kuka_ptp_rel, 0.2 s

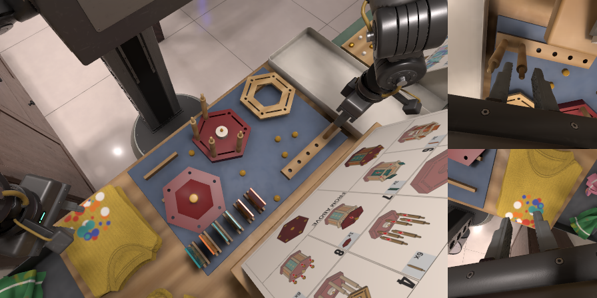R joints 130 53 -125 120 -77 19 117, 441 -379 241, 0 0 -100, 57 -82 0, 31. L joints 105 16 -123 64 -70 26 138, 647 244 152, -1 0 -100, 0 -100 0, 29. Torso joints 728. Base. Camera 666 -185 703, -28 23 -93, 67 74 -1

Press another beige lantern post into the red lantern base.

R: PTP_REL {A1 -0.06, A2 -0.04, A3 -0.03, A4 -0.18, A5 0.02, A6 0.02, A7 -0.14}
L: PTP_REL {A1 -2.35, A2 -0.18, A3 -0.28, A4 -0.71, A5 1.66, A6 -1.36, A7 0.20}
